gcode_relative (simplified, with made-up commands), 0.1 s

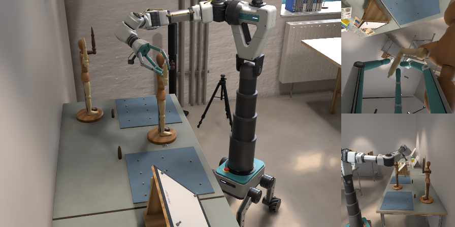R 667 -68 400, 9 91 -39, -100 10 0, 27, tips 0 -33 200, 11 7 200, -11 7 199. Base. Camera 1920 975 1050, -69 -56 -47, -63 78 0

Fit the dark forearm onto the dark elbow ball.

G91 G1 X-1.0 Y-9.4 Z7.9 A0.0 B0.0 C0.0 S26.4
